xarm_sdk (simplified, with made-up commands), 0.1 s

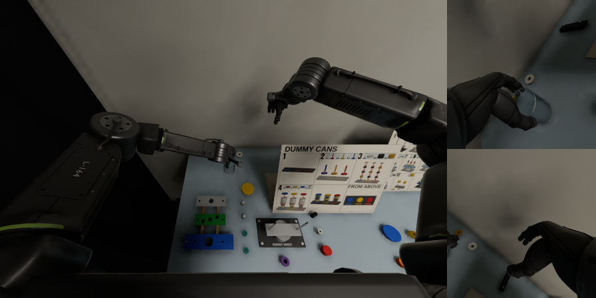R 573 -184 314, 0 0 -100, 100 4 0, 52, tips 13 7 105, 20 72 106, 5 71 106, -8 34 55, -18 33 50. L 540 -31 75, 0 0 -100, -94 35 0, 54, tips 13 -4 105, 20 -72 106, 5 -71 105, -8 -34 55, -18 -33 50. Base. Head 0 50. Camera 132 -1 653, 64 0 -77, 0 -100 0
right.set_servo_cartesian([573.4, -184.5, 313.8, -179.9, 0.2, 92.3])
right.set_gripper_position(547)
right.move_thumb(12.8, 7.1, 104.6)
right.move_index(20.0, 71.8, 105.7)
right.move_middle(4.9, 71.3, 105.7)
right.move_ring(-8.2, 34.1, 55.2)
right.move_little(-18.1, 32.9, 50.1)
left.set_servo_cartesian([539.6, -31.0, 75.2, -179.9, -0.1, -110.3])
left.set_gripper_position(574)
left.move_thumb(12.8, -4.4, 104.5)
left.move_index(19.7, -71.8, 105.5)
left.move_middle(4.9, -71.2, 105.5)
left.move_ring(-8.4, -33.7, 55.1)
left.move_little(-17.7, -32.5, 50.3)
base.move(0.0, 0.0, 0.0)
head.move(-0.1, 50.0)

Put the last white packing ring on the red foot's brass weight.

right.set_servo_cartesian([573.6, -184.3, 313.8, -179.9, 0.2, 92.3])
right.set_gripper_position(549)
right.move_thumb(12.7, 7.4, 104.6)
right.move_index(20.0, 72.0, 105.7)
right.move_middle(4.9, 71.2, 105.7)
right.move_ring(-8.2, 34.0, 54.6)
right.move_little(-17.9, 32.9, 50.1)
left.set_servo_cartesian([539.8, -30.9, 74.5, -179.9, -0.1, -110.3])
left.set_gripper_position(538)
left.move_thumb(12.7, -8.4, 104.5)
left.move_index(20.7, -71.8, 105.5)
left.move_middle(4.9, -70.2, 105.5)
left.move_ring(-8.5, -33.8, 55.1)
left.move_little(-17.4, -32.5, 50.4)
base.move(0.0, 0.1, 0.0)
